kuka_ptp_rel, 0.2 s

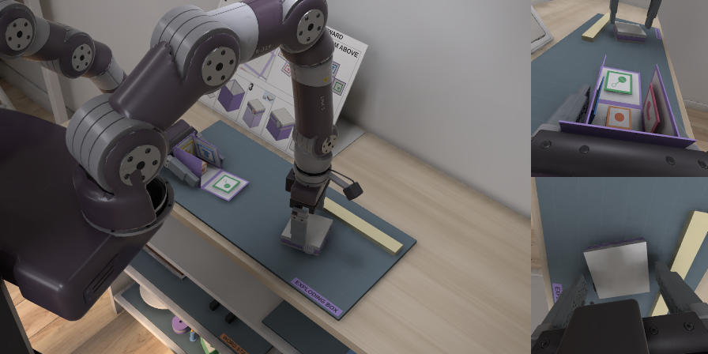R joints 22 56 24 92 -1 9 -116, 404 -329 853, 0 0 -100, 100 8 0, 94. L joints -5 94 26 33 -102 -74 -152, 456 -58 829, -14 -93 -34, -99 15 1, 77. Torso joints 834. Base. Camera -425 -655 1816, 64 33 -69, 47 -88 1

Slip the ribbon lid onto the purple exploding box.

R: PTP_REL {A1 -0.20, A2 2.12, A3 0.21, A4 -1.63, A5 0.01, A6 -0.64, A7 0.71}
L: PTP_REL {A1 0.01, A2 -0.04, A3 0.04, A4 0.03, A5 0.01, A6 0.00, A7 -0.05}
L: GRIP(67.2)
